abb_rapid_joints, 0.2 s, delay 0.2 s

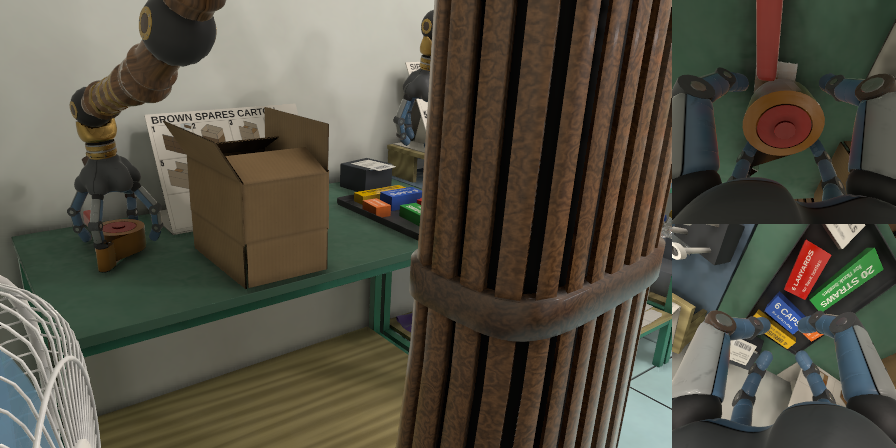R joints 100 21 -91 104 22 -95 -84, 546 -454 998, 14 0 -99, 17 98 2, 60, tips 0 -40 179, 40 0 179, 0 40 179, -40 0 179. L joints 13 31 -15 43 14 -73 133, 731 290 838, 1 -9 -100, 73 -68 7, 133, tips 0 76 179, 77 0 179, 0 -76 179, -76 0 179. Torso joints 663. Base. Camera -513 680 1296, 73 -59 -33, -62 -78 1
T_ROB_R: MoveAbsJ [99.9,21.3,-90.5,104.2,22.4,-94.8,-84.0], vmax, fine, tool0;
T_ROB_R: g_MoveTo 60.3;
T_ROB_R: Set_thumb [0.0,-39.9,178.7];
T_ROB_R: Set_index [39.8,0.3,178.6];
T_ROB_R: Set_middle [0.2,40.1,179.2];
T_ROB_R: Set_ring [-39.5,0.0,178.8];
T_ROB_L: MoveAbsJ [13.4,31.2,-15.0,43.0,13.5,-73.0,132.8], vmax, fine, tool0;
T_ROB_L: g_MoveTo 133.1;
T_ROB_L: Set_thumb [0.0,76.2,179.1];
T_ROB_L: Set_index [76.5,0.0,178.7];
T_ROB_L: Set_middle [-0.3,-76.4,178.8];
T_ROB_L: Set_ring [-76.3,-0.2,178.6];
Set_torso [663.0];
Set_base [0.0,0.0,0.0];

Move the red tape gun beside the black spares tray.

T_ROB_R: g_MoveTo 60.6;
T_ROB_R: Set_index [39.7,0.2,178.7];
T_ROB_R: Set_middle [0.2,40.2,179.2];
T_ROB_R: Set_ring [-39.6,-0.1,178.7];
T_ROB_L: g_MoveTo 119.5;
T_ROB_L: Set_thumb [0.0,67.9,179.1];
T_ROB_L: Set_index [68.6,0.0,178.7];
T_ROB_L: Set_middle [-0.3,-68.5,178.8];
T_ROB_L: Set_ring [-68.4,-0.2,178.6];
